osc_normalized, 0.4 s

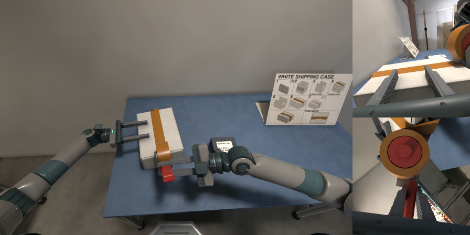R 343 47 1008, 1 96 -29, -76 -18 -62, 22. L 579 148 917, 22 -98 -2, -98 -22 0, 70. Base. Head 0 50. Camera 129 0 1544, 64 0 -77, 0 -100 0

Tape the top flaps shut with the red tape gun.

[0.050, 0.012, 0.038, -0.017, 0.089, -0.002, 1.00, 0.000, 0.000, 0.000, 0.000, 0.000, 0.000, -0.09, 0.000, 0.000, 0.000, 0.000, 0.000]
